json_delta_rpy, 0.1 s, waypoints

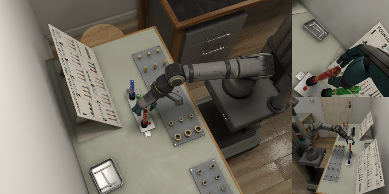R 562 46 1016, 1 2 -100, 100 -1 1, 36, tips 12 16 105, 18 64 105, 3 64 105. Base. Camera 776 476 2148, -19 -39 -90, -92 38 3

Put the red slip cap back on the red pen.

{"arm": {"position": {"x": -1.2, "y": -0.6, "z": 38.2}, "grip": 0.84, "thumb": {"thumb_x": 0.5, "thumb_y": -18.6, "thumb_z": 0.0}, "index": {"index_x": 0.0, "index_y": 18.1, "index_z": 0.0}, "middle": {"middle_x": 0.0, "middle_y": 16.9, "middle_z": 0.0}}, "base": {"forward": 0.1, "left": 0.5, "turn_left": 0.0}}
